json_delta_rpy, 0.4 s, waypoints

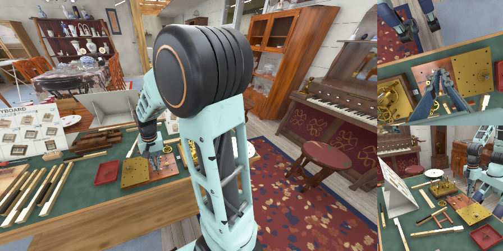R 424 107 84, 0 0 -100, 6 100 0, 6. Base. Camera 2 103 603, 76 -30 -58, -37 -93 0

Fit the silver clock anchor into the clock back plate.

{"arm": {"position": {"x": 6.8, "y": -5.8, "z": 71.6}, "rotation": {"roll": -0.4, "pitch": 0.0, "yaw": 0.0}, "grip": 0.00}, "base": {"forward": -0.2, "left": 0.0, "turn_left": 0.0}}
